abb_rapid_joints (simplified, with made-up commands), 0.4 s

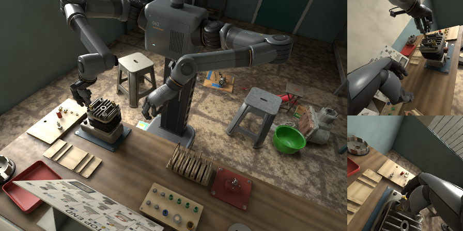R joints 94 53 -91 102 92 -99 161, 574 -159 200, 2 19 -98, -9 -98 -19, 10, tips 19 39 120, 25 66 125, 6 66 124, -13 40 66. L joints 76 91 -76 138 72 -47 40, 504 140 244, 0 1 -100, -83 57 0, 47, tips 17 -15 124, 26 -78 125, 6 -78 125, -13 -40 66. Torso joints 685. Base. Camera 1012 404 832, -65 -24 -72, -43 90 9
T_ROB_R: MoveAbsJ [93.8,52.9,-91.3,102.0,91.6,-99.4,161.4], v10, fine, tool0;
T_ROB_R: g_MoveTo 10.4;
T_ROB_R: Set_thumb [18.7,38.9,119.8];
T_ROB_R: Set_index [25.2,65.9,125.1];
T_ROB_R: Set_middle [5.6,65.6,124.5];
T_ROB_R: Set_ring [-13.1,40.3,66.3];
T_ROB_L: MoveAbsJ [75.6,90.7,-76.0,137.8,71.9,-46.7,40.0], v10, fine, tool0;
T_ROB_L: g_MoveTo 47.2;
T_ROB_L: Set_thumb [16.5,-14.7,123.6];
T_ROB_L: Set_index [26.4,-78.5,124.9];
T_ROB_L: Set_middle [5.6,-78.4,124.8];
T_ROB_L: Set_ring [-13.1,-40.1,66.2];
Set_torso [685.3];
Set_base [0.0,0.0,0.0];

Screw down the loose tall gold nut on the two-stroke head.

T_ROB_R: MoveAbsJ [94.9,53.1,-89.5,102.0,93.4,-100.3,160.5], v100, fine, tool0;
T_ROB_R: g_MoveTo 43.5;
T_ROB_R: Set_thumb [15.8,16.4,125.0];
T_ROB_R: Set_index [25.6,66.0,125.1];
T_ROB_R: Set_middle [5.6,65.7,124.5];
T_ROB_R: Set_ring [-13.3,41.1,66.0];
T_ROB_L: MoveAbsJ [75.9,90.1,-75.9,137.8,71.6,-47.4,40.7], v40, fine, tool0;
T_ROB_L: g_MoveTo 47.4;
T_ROB_L: Set_thumb [16.4,-14.9,123.6];
T_ROB_L: Set_index [26.3,-79.2,125.0];
T_ROB_L: Set_middle [5.6,-78.7,124.8];
T_ROB_L: Set_ring [-13.4,-40.0,65.5];
Set_base [0.1,0.0,0.5];
